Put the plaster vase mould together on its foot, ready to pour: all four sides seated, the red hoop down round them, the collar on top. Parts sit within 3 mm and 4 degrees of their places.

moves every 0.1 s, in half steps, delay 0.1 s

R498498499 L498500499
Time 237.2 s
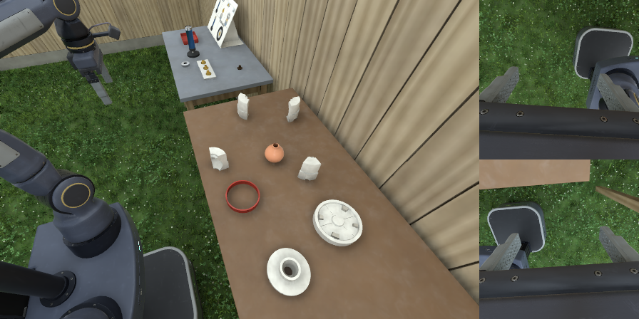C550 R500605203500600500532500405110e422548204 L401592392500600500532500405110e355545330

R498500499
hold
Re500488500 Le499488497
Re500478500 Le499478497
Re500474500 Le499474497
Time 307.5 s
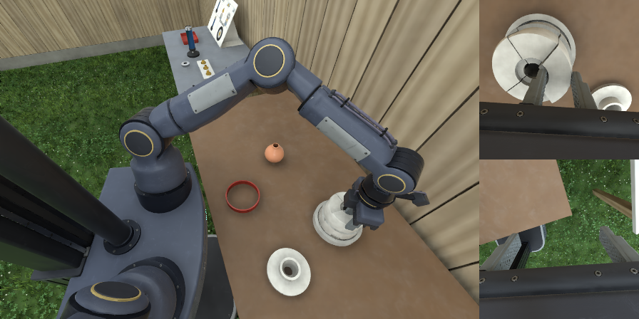C550 R532605195500600500507500400110e462515214 L574638303500600499470499405034e518554353

hold
hold
hold
L498500502
hold
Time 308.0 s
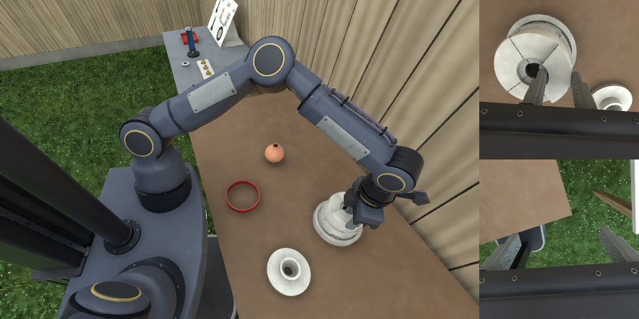C550 R532605195500600500507500400110e462515214 L574637304500600499470499405034e517553353

L498502500
L500502500
hold
L498500502
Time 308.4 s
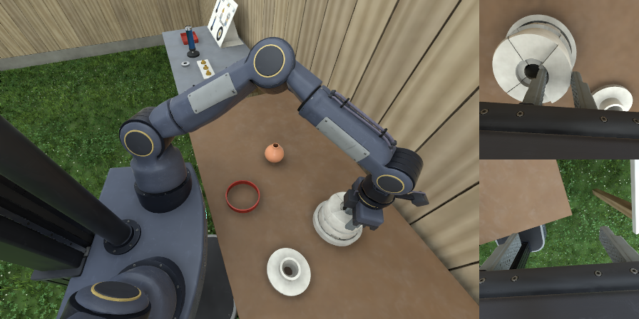C550 R532605195500600500507500400110e462515214 L574638303500600499470499405034e518554353

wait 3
L498498502
hold
L498500502
hold
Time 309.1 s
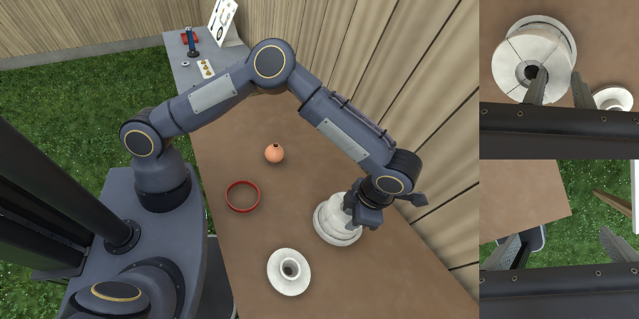C550 R532605195500600500507500400110e462515214 L574639303500600499470499405034e518554353

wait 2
L498498502
L498500502500500500514
L498500502500500500510
hold
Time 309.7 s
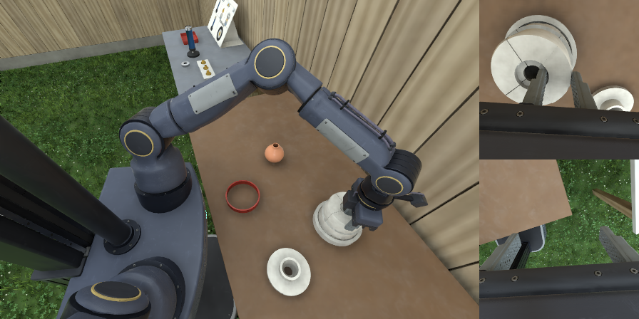C550 R532605195500600500507500400110e462515214 L574639303500600499470500405034e518554353

hold
hold
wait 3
L498488502
L498476502
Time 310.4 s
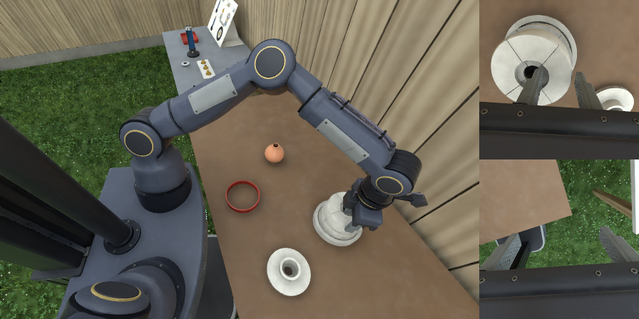C550 R532605195500600500507500400110e462515214 L574639304500600499470500405044e518554353

L496460502
L494450503500500500504
L483450511500498500500
L468462517500496500514
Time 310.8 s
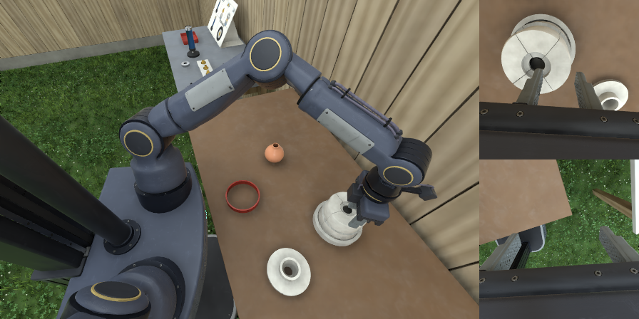C550 R532605195500600500507500400110e462515214 L573629304500600499470500405044e515549354

L449482530500492500500
L434502539500490500524
L428512544500490500500e466468549
L424514546500488500510
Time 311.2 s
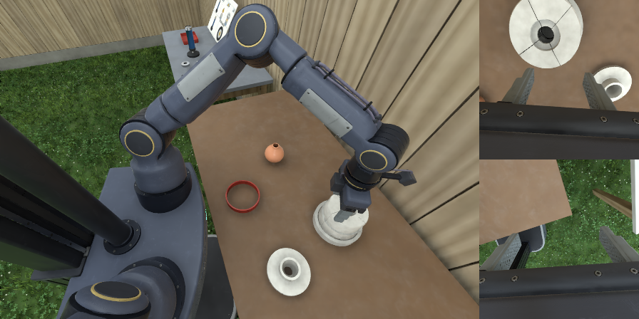C550 R531605195500600500507500400110e462515214 L560628312501600500477500403068e507540363

L426512542500488500500
L425512538500490502509
L425512538500490502500
L424512542500488502510
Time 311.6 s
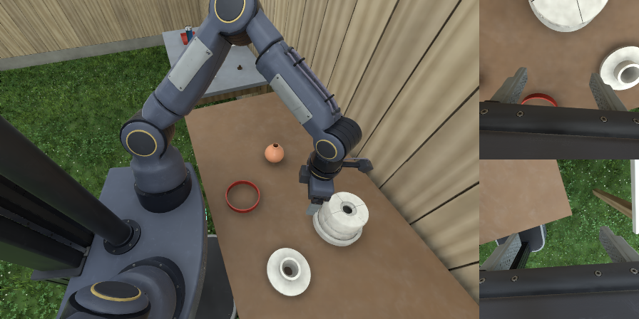C550 R532605195500600500507500400110e462515214 L544631320501600500485500401087e498533370

L424512544500488500500
L426512544500488500510
L428514540500490502500
L430518538500490502503
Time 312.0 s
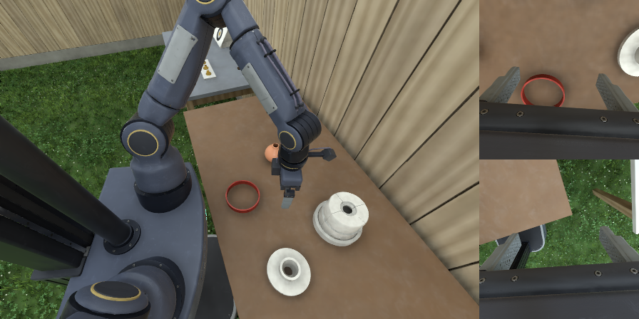C550 R531605195500600500507500400110e462515214 L528635329501600500494500400107e488527375

L439530533500492500500e479494516
L448544526500494500500
L462562519
L473572514
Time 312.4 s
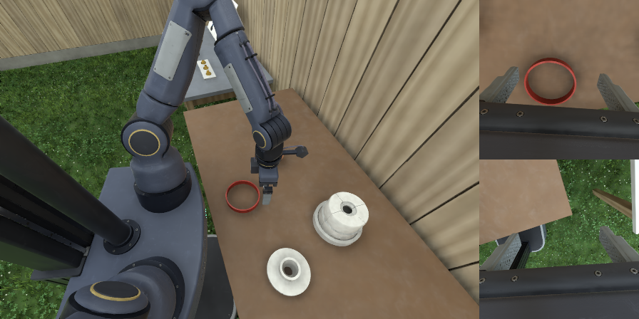C550 R531605195500600500507500400110e462515214 L518644335501600500498500400110e487527377

L477566512
L481550510
L485532507
L492518505
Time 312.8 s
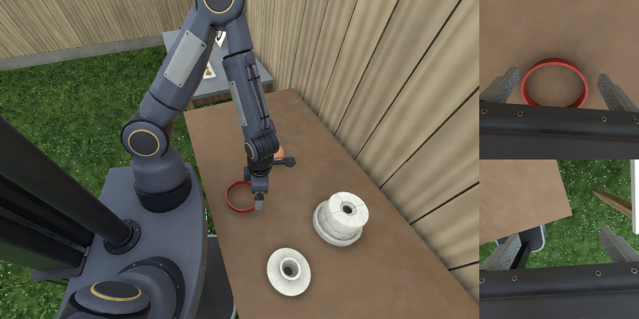C550 R532605195500600500507500400110e462515214 L514656337500600500498500400110e494531375

hold
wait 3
L498500500
L500500500
hold
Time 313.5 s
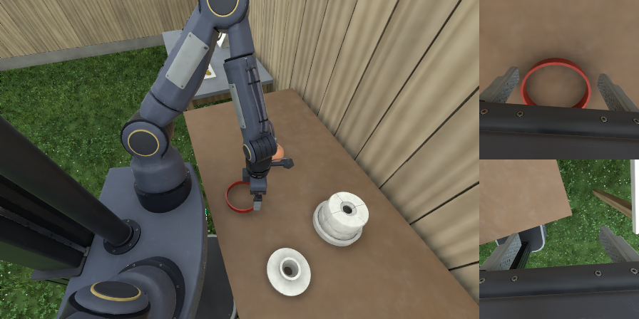C550 R532605195500600500507500400110e462515214 L513657337500600500498500400110e495532374

hold
hold
L498504500
L498508502
L496514504
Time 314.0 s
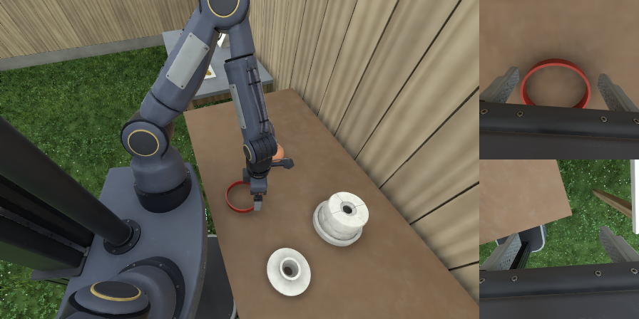C550 R531605195500600500507500400110e462515214 L514658337500600500498500400110e496532374

L494518503
L494524501
L494528503
L492524501e521518492
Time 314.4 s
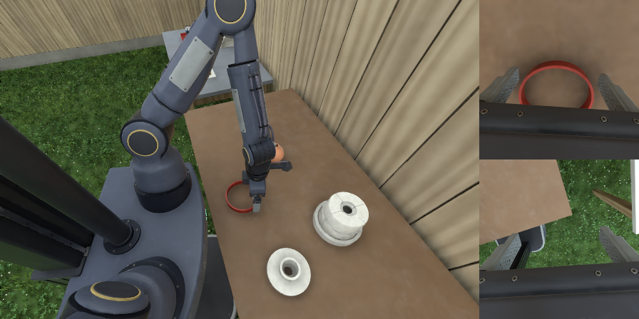C550 R532605195500600500507500400110e462515214 L513662338500600500498500400110e500535372

L490516499
L488508499
L490502501
hold
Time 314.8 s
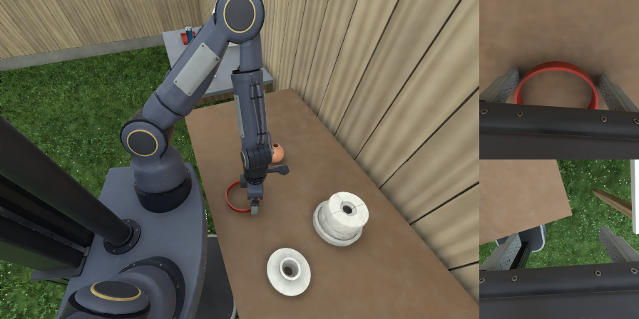C550 R532605195500600500507500400110e462515214 L511666337500600500498500400110e501536370

hold
hold
L498498500500500500495
hold
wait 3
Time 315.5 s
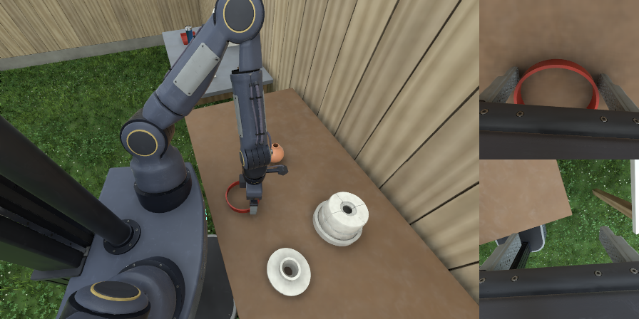C550 R532605195500600500507500400110e462515214 L511666338500600500498500400108e501536370

hold
hold
L498500500500500500495
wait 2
L498496502
L500492502
L498486502500500500504
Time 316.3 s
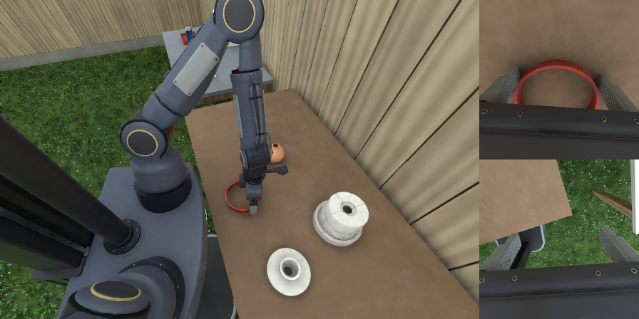C550 R532605195500600500507500400110e462515214 L511665338500600500498500400108e501536371

L498484500
L498482500500500500505
L498484502
L498488502
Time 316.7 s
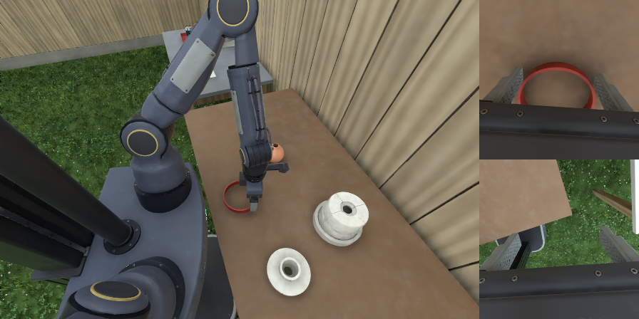C550 R532605195500600500507500400110e462515214 L511661338500600500498500400098e498534372

hold
hold
L498494502
L498488504500502500497
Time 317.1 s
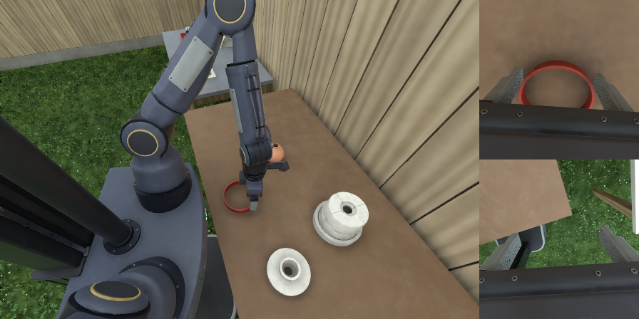C550 R532605195500600500507500400110e462515214 L511661338500600500498500400098e497533373

L497482506500504500500
L497480510500508500500
L497484514500516500500
L494490520500524500495
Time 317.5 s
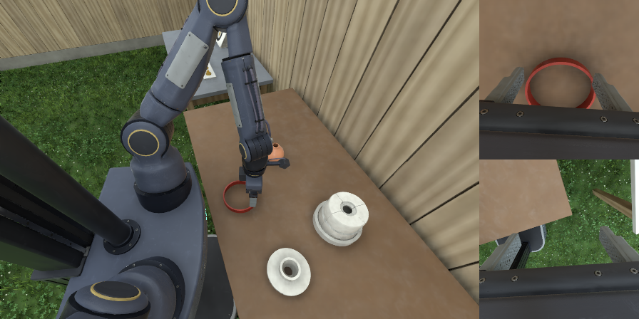C550 R531605195500600500507500400110e462515214 L511657340500600500491500400095e493531376

L492496523500528500500
L492498525500528500495
L492500525500530500500
L490500525500530500495
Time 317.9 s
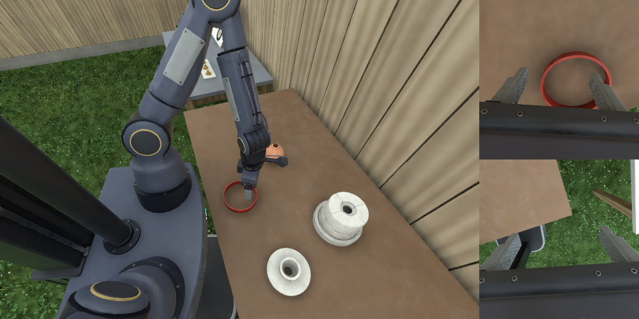C550 R532605195500600500507500400110e462515214 L509656345500600500470500405085e490531380

L490500525500530500500
L492502523500528500495
L494508518500522500500
L495516514500516500495
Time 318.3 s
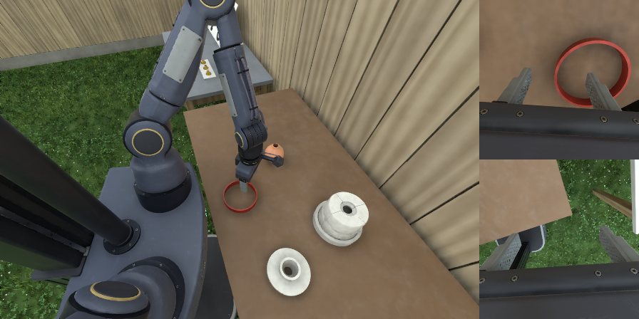C550 R531605196500600500507500400110e462515214 L508657349500600500451500413075e488531384

L495522510
L496522504500502500495
L498518500
L500510500500500498495
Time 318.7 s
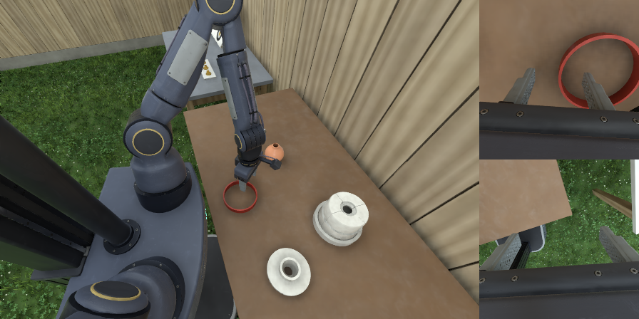C550 R532605196500600500507500400110e462515214 L507662351499600500448500415065e492534384

L500504500
L498500500500500500495
hold
L498500502500500500495
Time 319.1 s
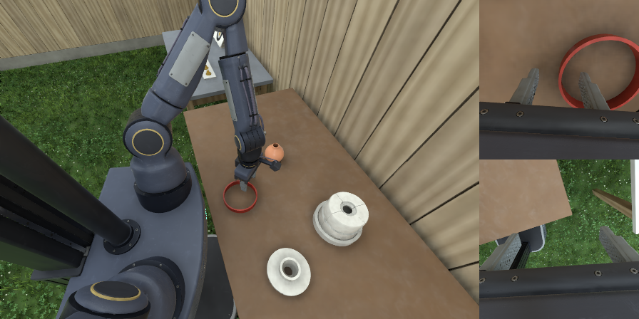C550 R532605195500600500507500400110e462515214 L508663350500600500448500415055e492535383

hold
L498498500500500500495
L498498500
L500500500500500500495
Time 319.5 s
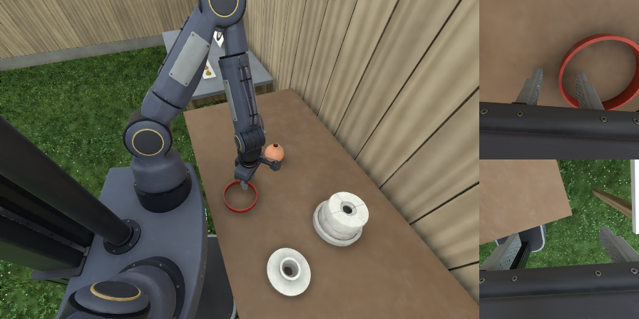C550 R532605195500600500507500400110e462515214 L508662350500600500448500415045e492534383

L498500500500500500469
hold
L498500498
L498500498500500500486
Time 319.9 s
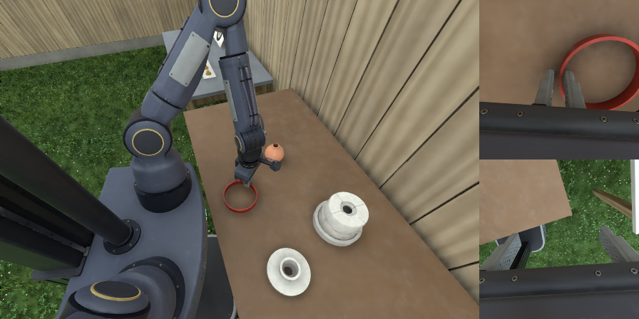C550 R531605196500600500507500400110e462515214 L508663350500600500448500415014e492535383

hold
hold
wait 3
L498496500
L498492500
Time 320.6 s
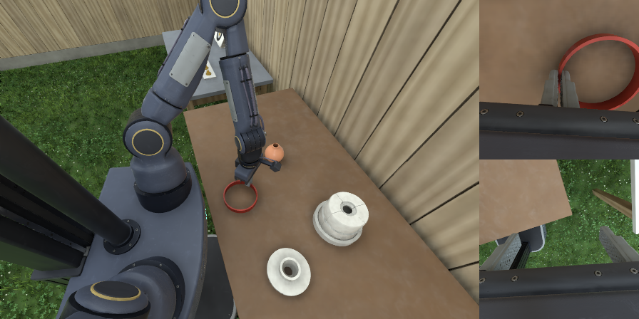C550 R532605196500600500507500400110e462515214 L508663350500600500448500415004e493535383

L498486500
L496482500
L496482500
L498482500
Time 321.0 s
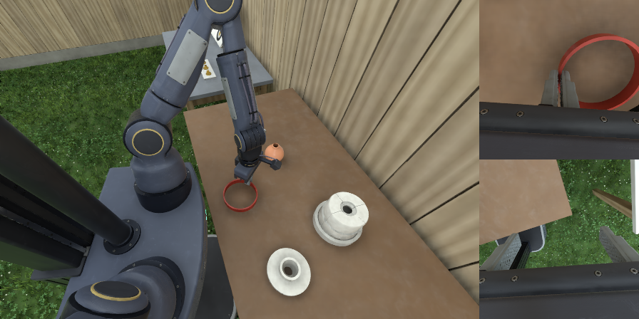C550 R531605196500600500507500400110e462515214 L507659350500600500448500415004e490532383

L498486502
hold
L498496500
hold
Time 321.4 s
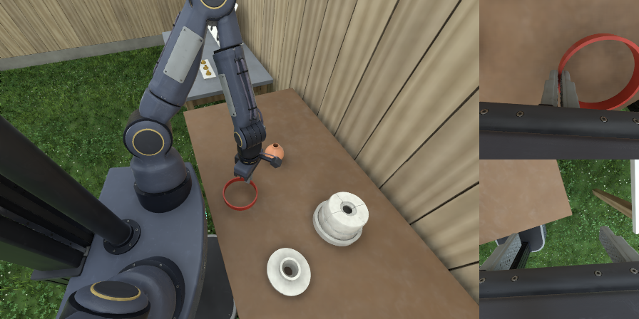C550 R532605196500600500507500400110e462515214 L507658350500600500448500415004e488531384

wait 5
L496500500
hold
hold
hold
L500492498
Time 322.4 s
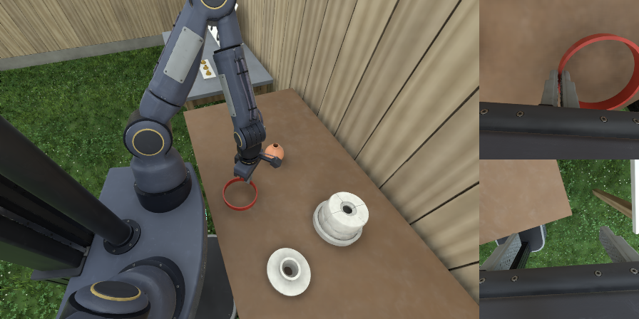C550 R532605196500600500507500400110e462515214 L507658350500600500448500415004e488531384

L502484498
L506476497
L508468497
L512456495
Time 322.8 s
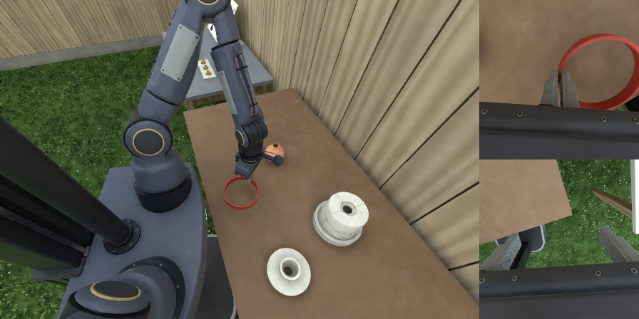C550 R532605196500600500507500400110e462515214 L509653349500600500448500415004e484529384

L517446493
L523440490
L529436486
L535438485
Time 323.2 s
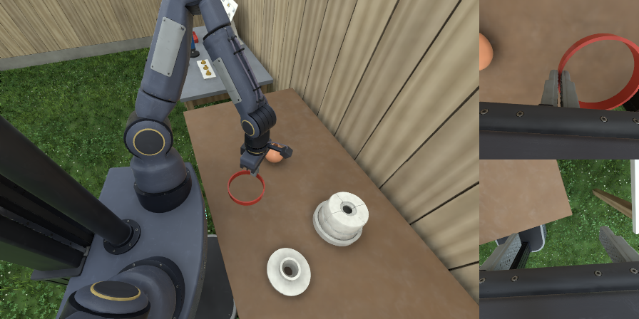C550 R531605196500600500507500400110e462515214 L514641347500600500448500415004e476524384

L546444482498500500500e494498501
L556454481e514508503
L566464482
L572472478498500500500
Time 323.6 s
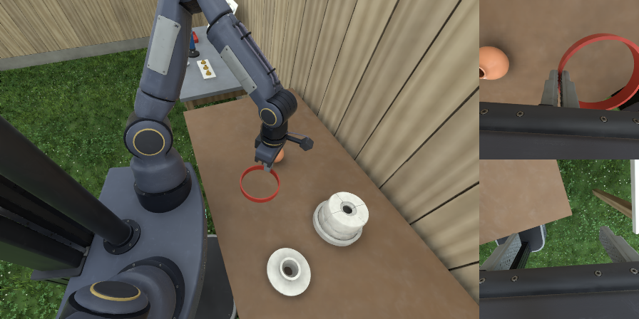C550 R532605196500600500507500400110e462515214 L526631343499600500448500415004e478525384

L576476476
L578478477498500500500
L580480475
L579484473
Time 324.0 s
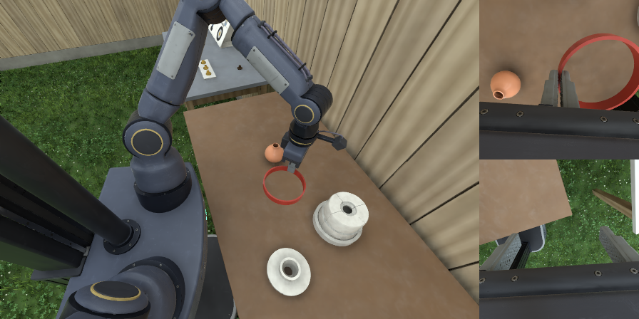C550 R532605195500600500507500400110e462515214 L544626338499600499448498415004e489530381

L576490474
L578496475
L578500475
L577500472e557548469
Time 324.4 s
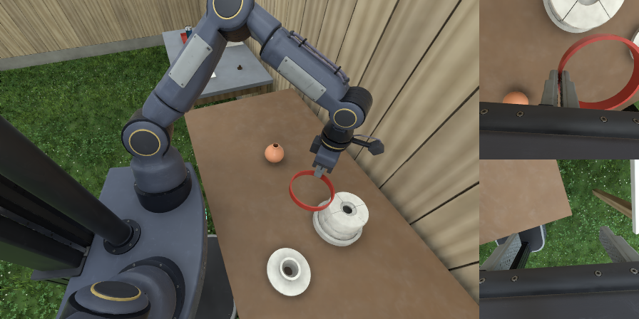C550 R532605195500600500507500400110e462515214 L561625332499600499448498415004e501538374

L577500472
L574502474
L568504476
L558506479
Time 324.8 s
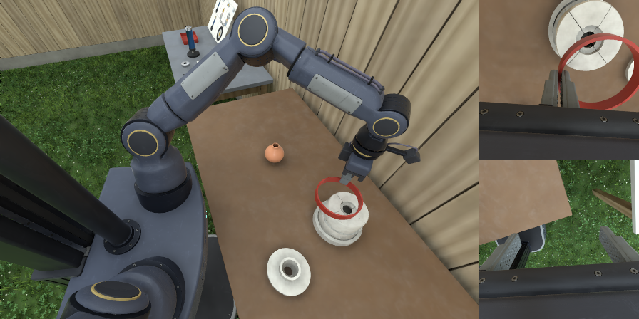C550 R532605195500600500507500400110e462515214 L578626326499600499448498415004e512549366

L543506486
L525512490498500500500
L508520497
L500518502
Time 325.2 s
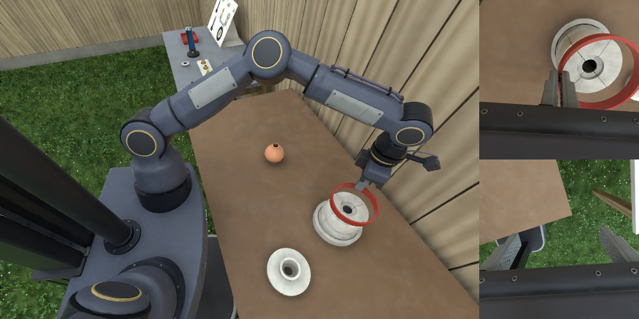C550 R532605195500600500507500400110e462515214 L584630324499600498448498415004e517554361

L498510504
L498502502
hold
hold
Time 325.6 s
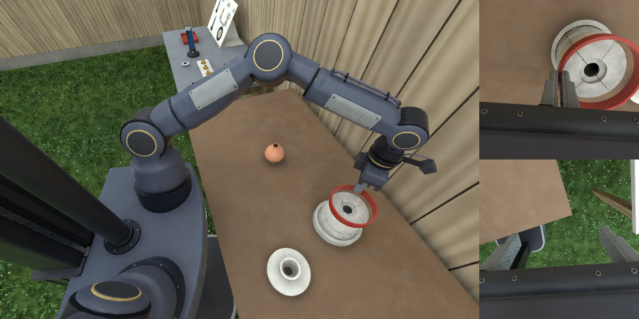C550 R532605195500600500507500400110e462515214 L584631324499600498448498415004e517555361

hold
hold
hold
L496496502
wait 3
L498500502
L498502504
